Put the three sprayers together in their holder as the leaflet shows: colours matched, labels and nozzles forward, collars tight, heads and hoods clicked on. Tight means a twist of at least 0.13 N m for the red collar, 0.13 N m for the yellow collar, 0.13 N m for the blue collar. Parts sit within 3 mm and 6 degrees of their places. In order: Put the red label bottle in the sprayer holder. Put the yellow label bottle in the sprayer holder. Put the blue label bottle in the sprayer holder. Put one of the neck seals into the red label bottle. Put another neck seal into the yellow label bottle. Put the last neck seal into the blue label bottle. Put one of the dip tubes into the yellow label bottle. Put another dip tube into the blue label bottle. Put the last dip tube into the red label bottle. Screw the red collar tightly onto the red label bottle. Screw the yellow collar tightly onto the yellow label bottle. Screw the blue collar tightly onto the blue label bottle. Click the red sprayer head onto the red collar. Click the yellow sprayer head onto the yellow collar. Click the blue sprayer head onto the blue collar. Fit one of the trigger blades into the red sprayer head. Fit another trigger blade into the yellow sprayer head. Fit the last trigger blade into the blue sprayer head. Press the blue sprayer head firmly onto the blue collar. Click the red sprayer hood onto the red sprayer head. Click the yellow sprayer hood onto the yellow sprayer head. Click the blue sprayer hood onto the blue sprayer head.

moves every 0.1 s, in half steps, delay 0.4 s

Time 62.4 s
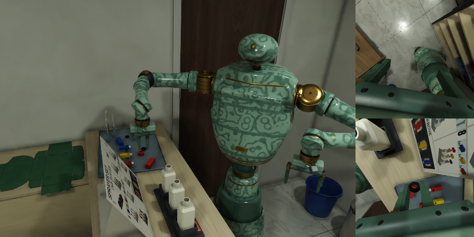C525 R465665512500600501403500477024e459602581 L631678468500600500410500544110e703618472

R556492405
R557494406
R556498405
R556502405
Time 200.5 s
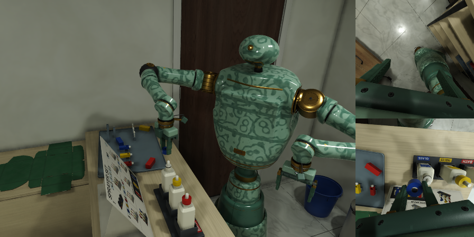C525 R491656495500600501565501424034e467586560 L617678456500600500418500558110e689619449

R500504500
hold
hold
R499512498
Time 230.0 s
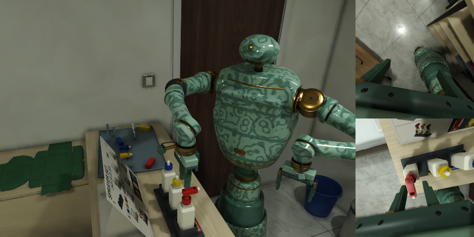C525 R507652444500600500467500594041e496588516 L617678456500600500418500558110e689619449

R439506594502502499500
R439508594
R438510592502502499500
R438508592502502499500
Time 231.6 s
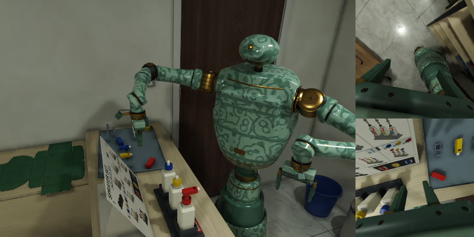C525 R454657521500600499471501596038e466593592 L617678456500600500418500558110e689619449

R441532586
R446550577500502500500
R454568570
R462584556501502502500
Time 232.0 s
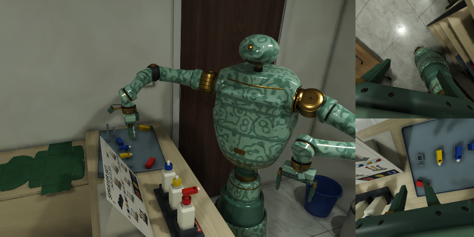C525 R441660541500600500473501596038e470598607 L617678456500600500418500558110e689619449

R470594546501502502500
R476594536501502502500
R479586529
R485572519
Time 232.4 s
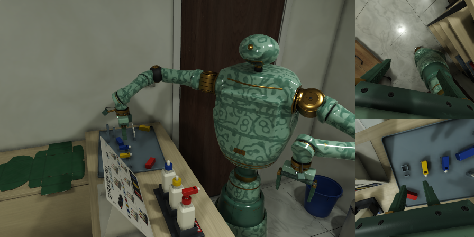C525 R431674555501600500474501597038e472601612 L617678456500600500418500558110e689619449

R491558509
R496540502
R500524500
R502512499
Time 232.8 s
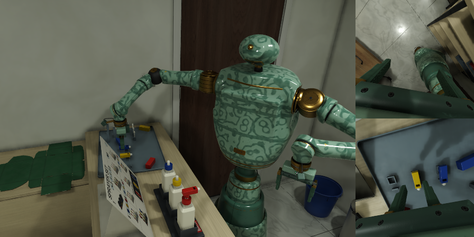C525 R427692562501600500475500597038e470604608 L617678456500600500418500558110e689619449

hold
R500500500500502500500
R500498500
hold
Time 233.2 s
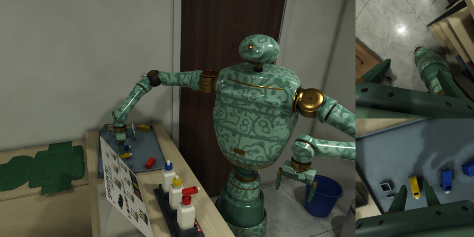C525 R426698562500600500475500597038e469605606 L617678456500600500418500558110e689619449

R502500499
R502510499500498500500
R504520500
R504526498
R502526499
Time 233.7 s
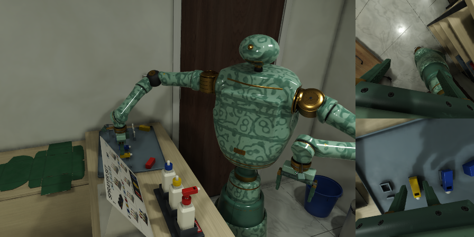C525 R426698562500600500476500597038e469605606 L617678456500600500418500558110e689619449

R500520500
R498512501
hold
hold
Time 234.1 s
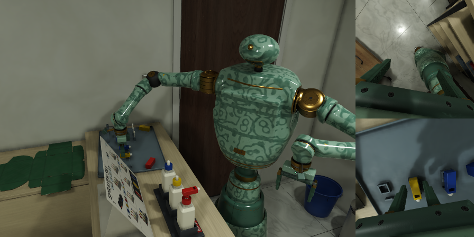C525 R427703562500600500475500597038e469607603 L617678456500600500418500558110e689619449

hold
R502498499500500500462
hold
R500500500
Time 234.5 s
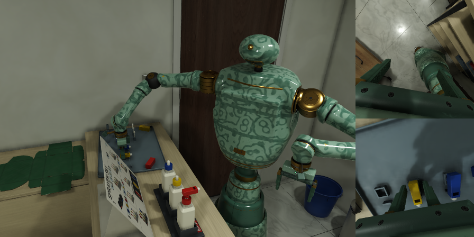C525 R426705562500600500475500597038e468607602 L617678456500600500418500558110e689619449

hold
R501492502
R500480500
R500468500
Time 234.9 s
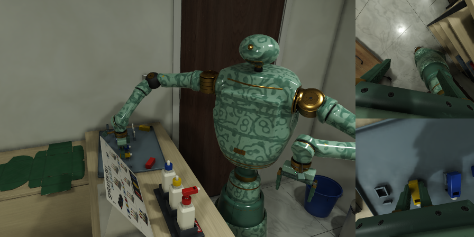C525 R427705562500600500475500597019e468607602 L617678456500600500418500558110e689619449

R502462499
R502466499
R503476501
R501488502
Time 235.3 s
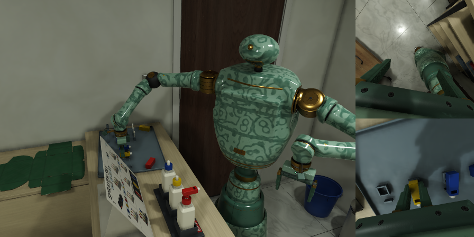C525 R426701562500600500475500597019e469606604 L617678456500600500418500558110e689619449

R500496500
R500498500
hold
hold
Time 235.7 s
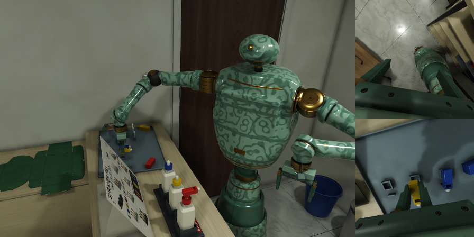C525 R427696562500600500475500597019e470605607 L617678456500600500418500558110e689619449

hold
hold
R503500501
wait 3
R505482493
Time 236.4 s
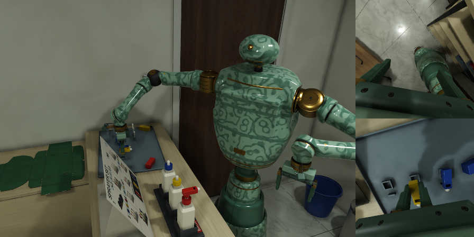C525 R427696562500600500475500597019e470605607 L617678456500600500418500558110e689619449

R512462484
R521436475498498501500
R528420467
R531408456
R535404447502498499500
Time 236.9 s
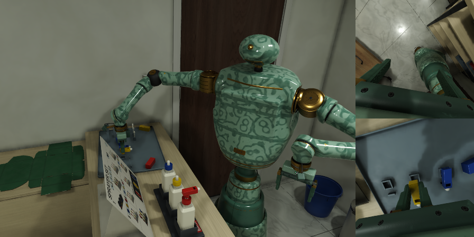C525 R428694561500600500475500597019e470604608 L617678456500600500418500558110e689619449

R545410440
R554422431501498497500e486480474
R562440421501496497500e481476460
R567456414e477476449
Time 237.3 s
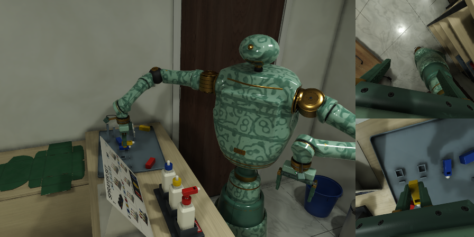C525 R433677553499600499474501597019e472602611 L617678456500600500418500558110e689619449

R570468410500498500500e480476441
R572474409e479476432
R574478409499498498500e485474424
R569480409e487474416
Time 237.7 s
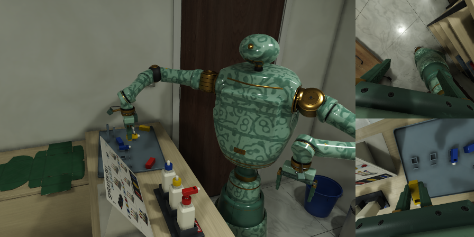C525 R447661536500600500472500596019e469597604 L617678456500600500418500558110e689619449

R568478407499498498500e492470413
R570478406
R572482409498496501500
R571486408
